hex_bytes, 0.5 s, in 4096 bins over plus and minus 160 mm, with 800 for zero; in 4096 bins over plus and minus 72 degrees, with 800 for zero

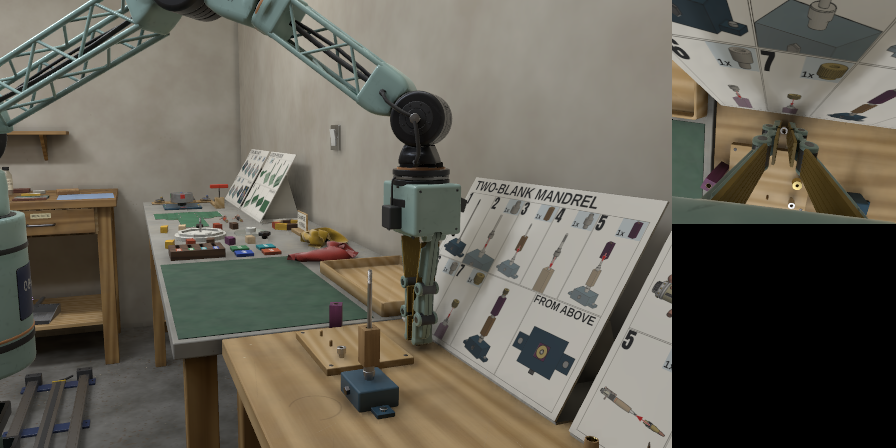R 136 316 926, 1 100 0, 33 0 -94, 13. Camera 346, 0 15 99, 100 0 0

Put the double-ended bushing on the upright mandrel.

7F97F0757800800800FAD
